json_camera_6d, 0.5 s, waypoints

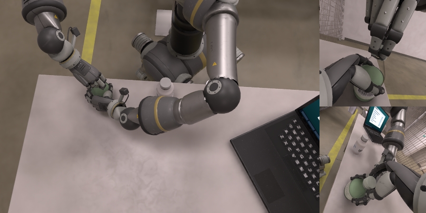R -212 -84 959, 0 33 94, 84 51 -18, 36, tips 8 15 104, 20 62 105, 6 64 106, -9 36 48, -19 35 43. L -212 -68 1039, -14 -64 76, 99 -15 6, 54, tips 13 -4 105, 18 -70 105, 3 -73 106, -10 -75 103, -24 -73 92. Camera 1012, 1 -33 -94
{"right": {"position": [-0.212, -0.084, 0.959], "rotation": [0.541, -0.793, 0.280, 0.841, 0.511, -0.177], "gripper": 0.036, "thumb": [0.008, 0.015, 0.104], "index": [0.020, 0.062, 0.105], "middle": [0.006, 0.064, 0.106], "ring": [-0.009, 0.036, 0.048], "little": [-0.019, 0.035, 0.043]}, "left": {"position": [-0.212, -0.068, 1.039], "rotation": [-0.075, -0.756, -0.650, 0.987, -0.150, 0.060], "gripper": 0.054, "thumb": [0.013, -0.004, 0.105], "index": [0.018, -0.070, 0.105], "middle": [0.003, -0.073, 0.106], "ring": [-0.010, -0.075, 0.103], "little": [-0.024, -0.073, 0.092]}}

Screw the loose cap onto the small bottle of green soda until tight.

{"right": {"position": [-0.209, -0.100, 0.915], "rotation": [0.493, -0.769, 0.406, 0.869, 0.461, -0.181], "gripper": 0.046, "thumb": [0.012, 0.010, 0.104], "index": [0.020, 0.069, 0.105], "middle": [0.005, 0.069, 0.105], "ring": [-0.008, 0.034, 0.054], "little": [-0.017, 0.033, 0.047]}, "left": {"position": [-0.211, -0.068, 1.036], "rotation": [-0.083, -0.752, -0.654, 0.984, -0.164, 0.064], "gripper": 0.040, "thumb": [0.013, -0.042, 0.100], "index": [0.017, -0.046, 0.101], "middle": [0.004, -0.059, 0.103], "ring": [-0.010, -0.068, 0.102], "little": [-0.024, -0.071, 0.092]}}
